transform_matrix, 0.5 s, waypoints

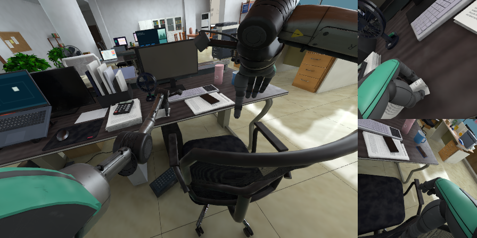R 529 70 1023, 0 0 -100, 100 0 0, 96, tips 15 -12 123, 21 106 124, 4 106 125, -13 107 122, -28 104 102. L 697 514 765, -1 1 -100, -66 -75 0, 3, tips 15 -35 124, 21 -51 125, 4 -54 125, -12 -48 122, -28 -49 110. Camera 180 48 1221, 65 47 -60, 50 -86 -12
right matrix: -0.001 1.000 0.000 0.529 1.000 0.001 0.001 0.070 0.001 0.000 -1.000 1.023; gripper: 0.096; thumb: 0.015 -0.012 0.123; index: 0.021 0.106 0.124; middle: 0.004 0.106 0.125; ring: -0.013 0.107 0.122; little: -0.028 0.104 0.102
left matrix: 0.749 -0.662 -0.007 0.697 -0.662 -0.749 0.013 0.514 -0.014 -0.005 -1.000 0.765; gripper: 0.003; thumb: 0.015 -0.035 0.124; index: 0.021 -0.051 0.125; middle: 0.004 -0.054 0.125; ring: -0.012 -0.048 0.122; little: -0.028 -0.049 0.110

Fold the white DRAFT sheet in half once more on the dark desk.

right matrix: -0.001 1.000 0.000 0.529 1.000 0.001 0.000 0.070 0.000 0.000 -1.000 1.023
left matrix: 0.749 -0.662 -0.009 0.697 -0.662 -0.749 0.012 0.515 -0.015 -0.004 -1.000 0.768; gripper: 0.001; thumb: 0.015 -0.036 0.124; index: 0.021 -0.050 0.126; ring: -0.012 -0.047 0.122; little: -0.028 -0.050 0.109
